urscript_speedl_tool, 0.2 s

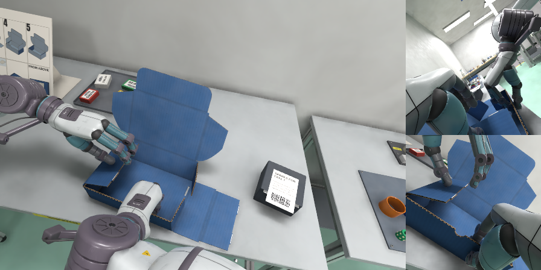R -75 554 213, 3 99 10, 30 -11 95, 0, tips 21 46 153, 32 63 155, 5 63 154. L -158 468 319, 54 83 -11, -81 56 17, 42, tips 21 -28 153, 30 -90 155, 6 -91 154. Base. Camera 599, 9 74 67, 99 -13 0

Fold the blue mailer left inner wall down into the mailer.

speedl(in_tool([-0.002, 0.004, -0.056, 0.00, 0.00, 0.00]), a=5) # right
rq_move(255) # right
set_thumb([-0.009, -0.096, 0.035]) # right
set_index([0.008, 0.071, 0.032]) # right
set_middle([-0.006, 0.035, 0.017]) # right
speedl(in_tool([0.001, -0.001, 0.002, 0.00, 0.00, 0.00]), a=5) # left
rq_move(166) # left
set_thumb([-0.002, 0.006, 0.001]) # left
set_index([0.000, 0.000, 0.000]) # left
set_middle([0.000, 0.000, 0.000]) # left
set_base([0.000, 0.000, 0.00])
